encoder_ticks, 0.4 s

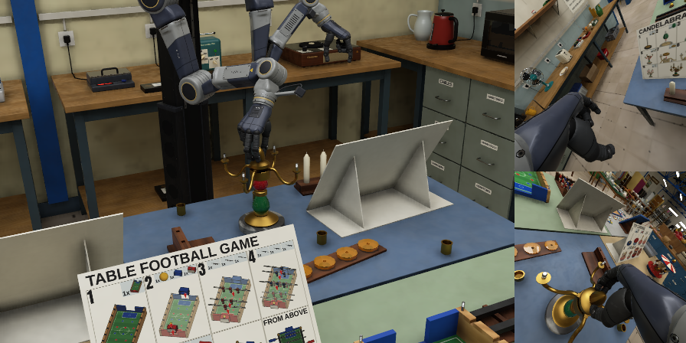R joints -24 25 16 78 -43 -95 78, 511 -221 227, 0 1 -100, 27 -96 -1, 26, tips 15 26 124, 23 68 125, 5 66 124, -10 43 56, -22 42 51. L joints -11 12 68 134 8 -106 -27, 304 401 366, 0 0 -100, -88 -47 0, 43, tips 15 -7 124, 15 -87 126, 6 -44 74, -10 -40 66, -21 -39 60. Torso joints 835. Base. Camera 1584 -1276 811, -66 64 -39, 71 71 -3
1771,2332,2225,2932,1557,963,2931,26,15,26,124,23,68,125,5,66,124,-10,43,56,-22,42,51,1922,2184,2824,3573,2140,842,1737,43,15,-7,124,15,-87,126,6,-44,74,-10,-40,66,-21,-39,60,835,0,0,2048

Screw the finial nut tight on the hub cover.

1863,2181,2206,3115,1817,1222,2379,26,15,25,124,23,67,125,5,66,124,-10,42,56,-21,42,51,1921,2185,2823,3572,2138,843,1738,43,15,-7,124,15,-87,126,6,-44,74,-10,-40,66,-21,-39,60,835,0,0,2048
